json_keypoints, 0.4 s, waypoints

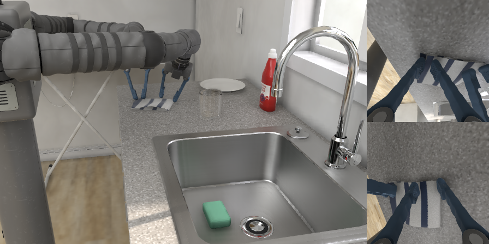R 554 205 937, -17 40 -90, 90 -31 -30, 39. L 444 248 931, -3 -39 -92, 94 -32 11, 13. Camera 213 -1062 1373, 28 88 -39, 95 -30 0
{"right": {"points": [574.4, 157.6, 1045.6, 527.7, 214.5, 946.3, 581.1, 196.3, 928.4]}, "left": {"points": [448.0, 294.2, 1041.7, 460.0, 242.4, 932.9, 429.0, 253.0, 929.4]}}

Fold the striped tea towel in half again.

{"right": {"points": [574.0, 157.8, 1042.8, 526.6, 214.9, 943.9, 580.1, 196.6, 925.6]}, "left": {"points": [448.5, 294.0, 1039.7, 460.6, 242.2, 931.2, 433.9, 251.4, 927.6]}}
